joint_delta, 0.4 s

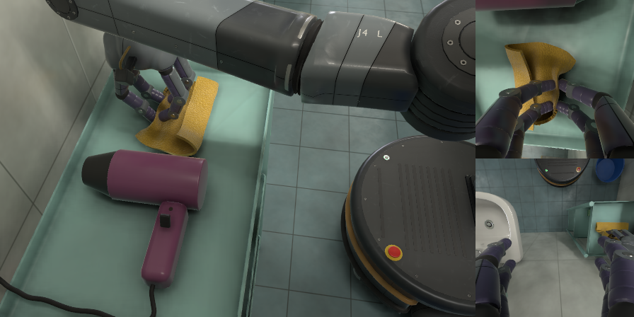R joints 113 30 -93 85 109 -100 -34, 679 -91 1123, 0 0 -100, 0 100 0, 151, tips 22 -87 176, 22 87 176, -22 87 176, -22 -87 176. L joints 72 30 -67 51 -109 95 17, 745 217 821, -9 1 -100, 100 -2 -9, 1, tips 22 13 174, 22 -7 171, -22 -10 173, -22 11 173. Torso joints 572. Camera 538 698 1356, 9 -58 -81, -99 -15 -1

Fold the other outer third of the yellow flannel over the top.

R500499500499500500500500 L499499500498500499499499t500480491i500522489m500527486r500474486
